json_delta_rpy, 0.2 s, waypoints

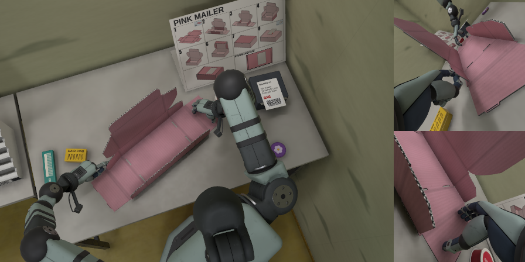R 443 -308 814, 0 2 -100, 96 27 1, 65, tips 8 1 104, 17 80 105, 3 77 104, -11 80 102. L 530 120 824, 4 -24 -97, -16 96 -25, 0, tips 27 -66 79, 24 -92 102, 5 -34 53, -8 -32 49. Base. Camera 75 55 2143, 24 -22 -95, -66 -75 0

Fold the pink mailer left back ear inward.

{"right": {"position": {"x": -3.5, "y": 0.0, "z": -11.2}, "rotation": {"roll": 0.4, "pitch": 0.1, "yaw": -0.1}, "grip": 0.83, "thumb": {"thumb_x": 4.8, "thumb_y": -0.4, "thumb_z": 0.5}, "index": {"index_x": -0.1, "index_y": 0.1, "index_z": 0.0}, "middle": {"middle_x": -0.2, "middle_y": 2.4, "middle_z": 0.9}, "ring": {"ring_x": 0.1, "ring_y": -0.5, "ring_z": 0.0}}, "left": {"position": {"x": -17.5, "y": -4.2, "z": -0.2}, "rotation": {"roll": -0.1, "pitch": 0.0, "yaw": 3.3}, "thumb": {"thumb_x": -0.3, "thumb_y": 0.0, "thumb_z": 0.5}, "index": {"index_x": 0.5, "index_y": -0.9, "index_z": -0.2}, "middle": {"middle_x": 0.0, "middle_y": 0.4, "middle_z": 0.3}, "ring": {"ring_x": 0.0, "ring_y": 0.0, "ring_z": -0.1}}, "base": {"forward": 0.0, "left": -0.1, "turn_left": 0.0}}
